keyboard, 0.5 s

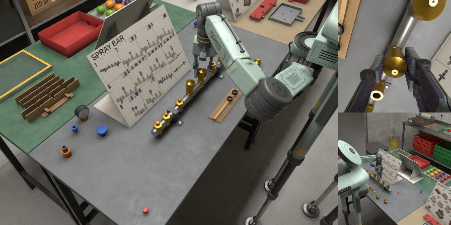R 131 725 862, 0 100 0, -98 0 19, 32. Base. Camera 830, 0 75 67, 100 0 0

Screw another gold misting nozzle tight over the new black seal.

> a1 f1 e56 x8
